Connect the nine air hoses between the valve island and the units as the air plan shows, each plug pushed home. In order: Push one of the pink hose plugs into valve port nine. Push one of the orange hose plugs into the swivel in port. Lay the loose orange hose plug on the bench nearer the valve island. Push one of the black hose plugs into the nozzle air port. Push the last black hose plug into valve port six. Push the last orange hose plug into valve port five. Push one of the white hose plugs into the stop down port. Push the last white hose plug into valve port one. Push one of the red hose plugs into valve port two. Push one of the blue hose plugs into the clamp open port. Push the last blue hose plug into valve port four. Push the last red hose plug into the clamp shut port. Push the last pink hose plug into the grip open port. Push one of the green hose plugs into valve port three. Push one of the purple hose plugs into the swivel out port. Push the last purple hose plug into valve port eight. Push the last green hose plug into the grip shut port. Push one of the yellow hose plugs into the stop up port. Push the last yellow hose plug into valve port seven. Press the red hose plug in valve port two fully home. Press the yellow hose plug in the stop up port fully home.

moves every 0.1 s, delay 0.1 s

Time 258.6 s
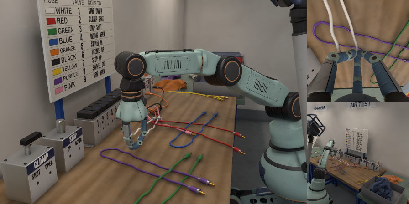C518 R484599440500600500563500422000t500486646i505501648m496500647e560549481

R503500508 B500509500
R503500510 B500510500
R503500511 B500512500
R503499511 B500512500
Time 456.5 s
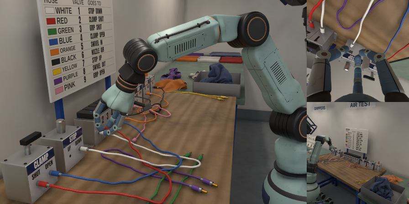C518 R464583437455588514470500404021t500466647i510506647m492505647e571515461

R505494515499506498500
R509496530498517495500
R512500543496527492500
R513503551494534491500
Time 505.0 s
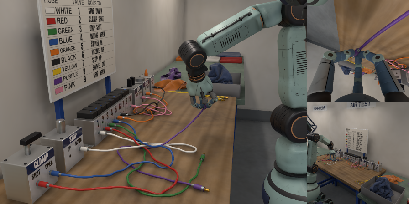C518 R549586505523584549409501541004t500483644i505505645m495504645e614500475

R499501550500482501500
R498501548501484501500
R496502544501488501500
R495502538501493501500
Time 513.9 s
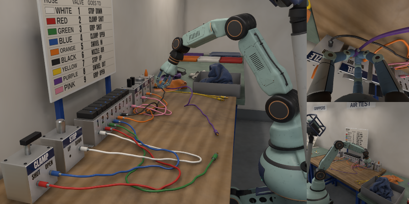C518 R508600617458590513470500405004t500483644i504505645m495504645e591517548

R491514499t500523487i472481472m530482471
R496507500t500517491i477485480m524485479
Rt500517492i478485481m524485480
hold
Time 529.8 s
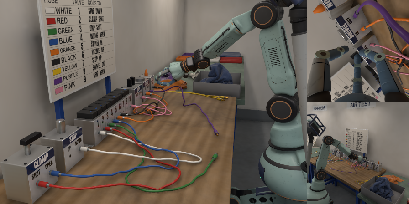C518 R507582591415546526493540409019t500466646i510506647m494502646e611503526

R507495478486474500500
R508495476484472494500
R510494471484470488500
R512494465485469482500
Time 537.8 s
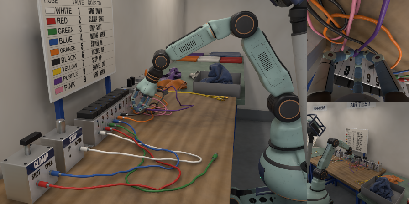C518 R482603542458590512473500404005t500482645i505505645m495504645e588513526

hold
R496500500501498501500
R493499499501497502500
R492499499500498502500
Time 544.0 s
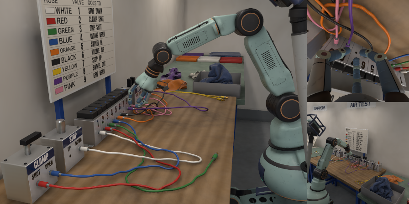C518 R484593530457588518460499408025t500470644i511507647m483508651e594509521

R526494461500522499500t500497502m506497497
R528496459499523499500m503498498
R530498457499525500500
R531500454499528500500
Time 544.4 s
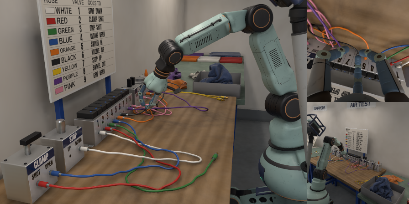C518 R496590514465588531432499427021t500467647i510506647m491505647e597508517

R533501451499530499500
R534503449499531499500
R534504449500531499500
R535506449500532499500
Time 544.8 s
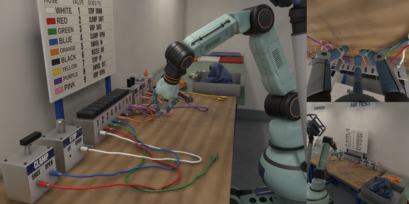C518 R511591493481588542407497463021t500466647i510506647m491505647e593510508

R534507450499532499500
R535509450499531500500
R535511450500530500500
R535513450500530499500
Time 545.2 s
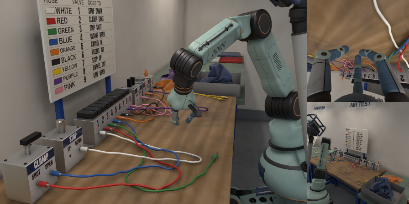C518 R525593474498589546400496503021t500466647i510506647m491505647e589514500

R534514453499529499500
R531516458499524499500
R526517464499518499500
R517516476499510499500
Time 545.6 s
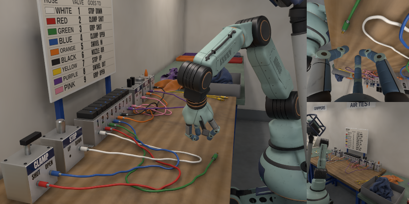C518 R541600453518589543411496545021t500466647i510506647m491505647e585520487

R509513487
R504507495
R501503499
hold
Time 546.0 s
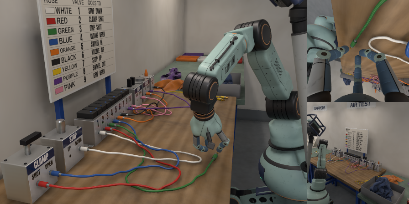C518 R545604447521589541414497550021t500466647i510506647m491505647e584521485

hold
hold
R504510504501500500500
R507519508
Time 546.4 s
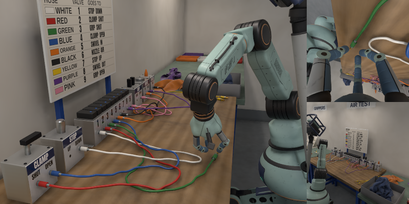C518 R545604448521589541414497550021t500466647i510506647m491505647e584521485

R505519506501499500500
R502514502
R500509500
R500505500
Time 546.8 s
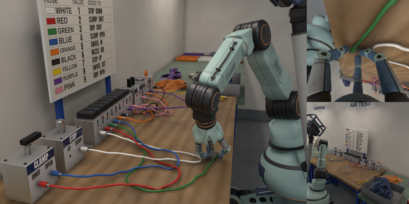C518 R547611450520588543413496549021t500466647i510506647m491505647e584522485

Ri502500501
R500502500i505500502
Rt500499500i507500502
Ri509501503
R500501500i512501504
R500498499i513501505
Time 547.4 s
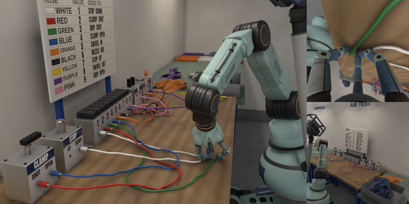C518 R547612450521588543413496550020t500466646i508505646m491505647e583522484

R500494499i515502505
R502495497i514503505
R505499496i509503503
R504501497i502503501
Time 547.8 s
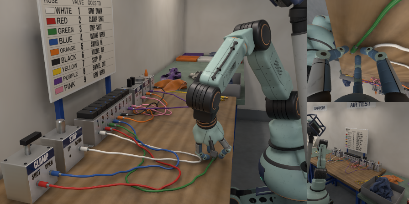C518 R547610449520588543413496550025t500466647i516507649m491505647e584522485

Ri499500499
R501501500
R500500500i499500500
Ri500501500
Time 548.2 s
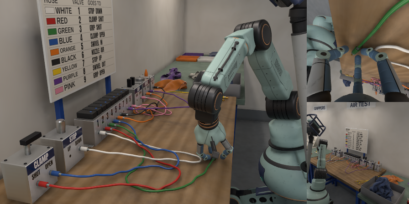C518 R548611448520588543413496549025t500466647i515508648m491505647e584521484

hold
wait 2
R498502501
R497504503
R497505504501500499500
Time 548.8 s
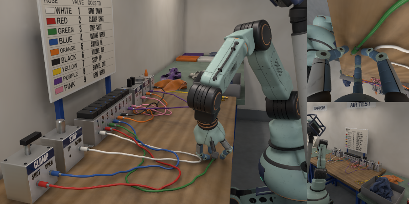C518 R547611449520588542413496550024t500466647i513508647m491505647e584522484

R497505504i501502501
hold
R500503501
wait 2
R500502500t500506500i499499501
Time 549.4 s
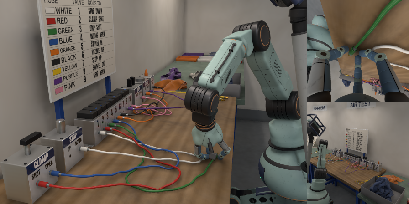C518 R546612450521588543413497549021t500466647i509506646m491505647e583522484

R500501499t500512500
R500503499t500512500
R500504500t500512500
R500506500t500512500
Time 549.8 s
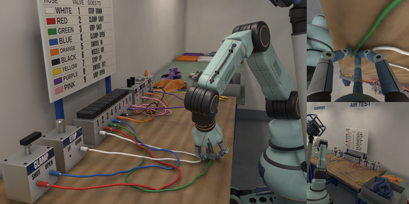C518 R546612449521588543413497549012t500477647i507506646m491505647e583523484

R500507501t500512500
R499508501t500510495i488491492m515491491
Rt500520487i476483480m527483478
Rt500523484i472481475m530481473
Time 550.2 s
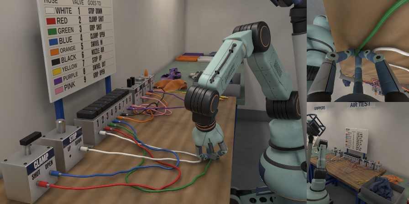C518 R547612449522588543413498550006t500481646i506505645m495505646e583523484

Rt500523486i474483476m527483475
Rt500527484i470482471m531481470
Rt500527483i469481469m531481468
Rm532480468
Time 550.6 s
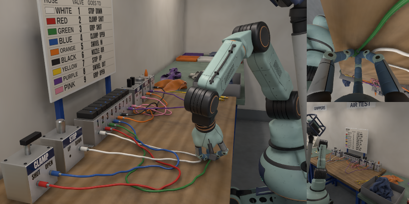C518 R547613449522588543413498549005t500482645i505504644m495504645e583523484

hold
R501505503t500527484
R511501516503498497500
R522497531506495494500
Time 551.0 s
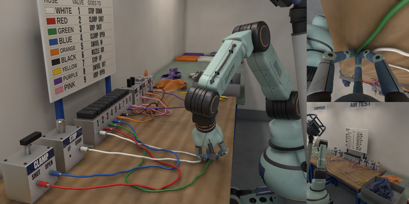C518 R548613452523587545412498548005t500482644i505505644m495504645e583522485

R522496538504494496500
R516498538501495499500t500524487i472482474m529482472
R512499538501496499500t500527484i469480469m532480467
R511499539501496499500
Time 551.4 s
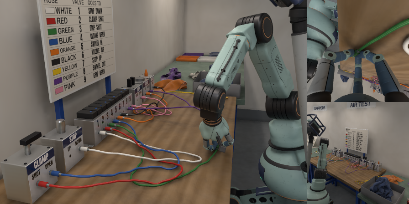C518 R556612469522584549409500541005t500482644i505505644m495504645e589515495

R511500538500495500500
R511500538500495500500t500524487i472482474m529482472
R511499538500495500500t500527484i469480469m532480467
R511499539501495500500
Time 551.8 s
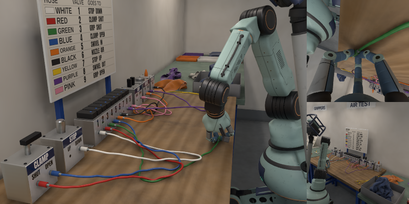C518 R560612485519584551406500534005t500482644i505505644m495504645e596509505

R511499543501496500500t500522488i474483477m527483475
R511498546500496500500t500520490i476484480m525484478
R510498548500495500500t500523488i473483476m528483474
R510498548500495500500t500526485i470481471m531481470
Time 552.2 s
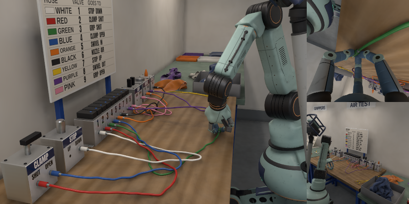C518 R565612505515584552404500528005t500482645i505505645m495504645e606504517

R511498548501495500500t500527484i469480469m532480468
R510496547501495500500
R506489542501494500500
R502481536501493500500
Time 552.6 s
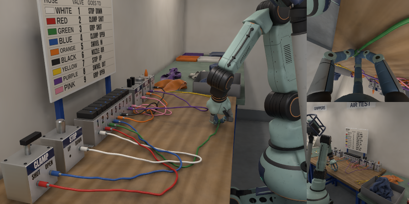C518 R569609525511584553402500521005t500482645i505505645m495504645e620501525

R500478534501492500500
R499479531501493500500
R499486519501495500500
R499495506
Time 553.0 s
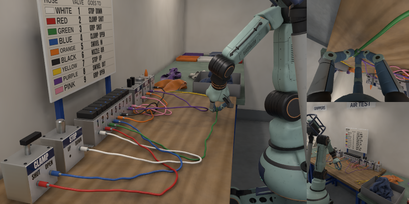C518 R569602537506584554401500512005t500482645i505505645m495504645e631500527

Rt500525486i471481473m530482471
Rt500519490i477485480m524485479
Ri478485481m523485480
hold
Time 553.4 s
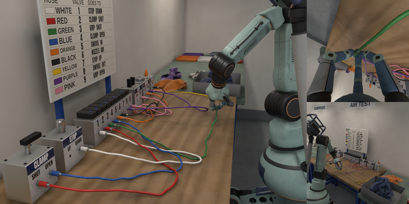C518 R569601537506584554401500511005t500482645i505505645m495504645e633500527

R500495507500498500500
R499486521500495500500
R497482531500493500500
R492483534500493500500t500520489i476484479m525484478
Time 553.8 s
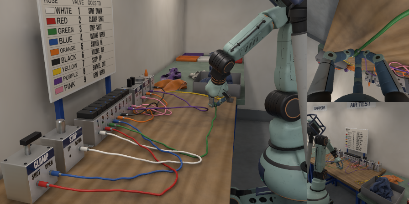C518 R568597543503584554400500506005t500482645i505505645m495504645e637500527

R487486534500493500500t500523487i473482475m528483474
R486486534501492501500t500526485i470481471m531481470
R486486534501492501500t500527484i469480469m532480468
R487486534501492500500
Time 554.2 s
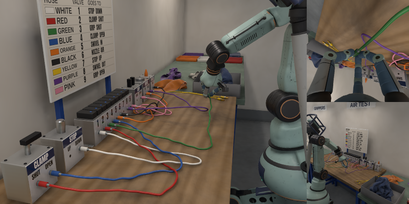C518 R562590560496584554400500493005t500482645i505505645m495504645e642500520

R489490527501494500500
R495495513
hold
Rt500525486i471481473m530482471
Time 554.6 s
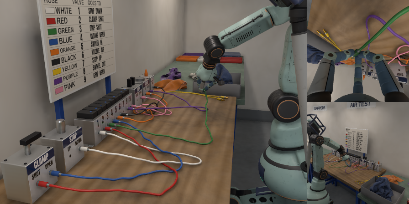C518 R559588567493584554401500488005t500482645i505505645m495504645e641500517

Rt500519490i477485480m524485479
R496500502i478485481m524485480
R489499504
R478497507499497500500
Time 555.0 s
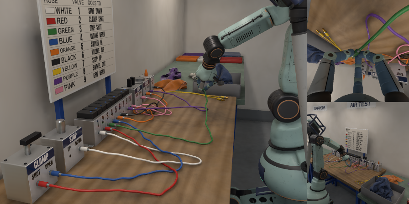C518 R557587568493584554401500488005t500482645i505505645m495504645e638500517

R465496509499492500500
R456495509499486500500
R452496507499479500500t500520489i476484479m525484478
R454497506499475500500t500523487i473482475m528483474
